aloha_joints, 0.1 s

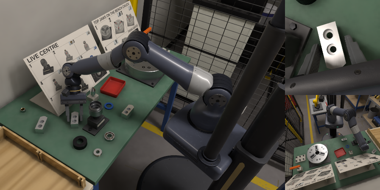R joints -32 76 43 30 77 -124, 492 404 23, -44 30 -85, 57 82 0, 47. Torso joints 529. Base. Camera -177 749 863, 47 -57 -67, -70 -71 11
[-0.565, 1.324, 0.750, 0.528, 1.340, -2.162, 0.42, 0.529, 0.000, 0.000, 0.000]

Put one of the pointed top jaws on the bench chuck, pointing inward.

[-0.564, 1.320, 0.759, 0.533, 1.331, -2.170, 0.18, 0.529, 0.000, 0.000, 0.000]
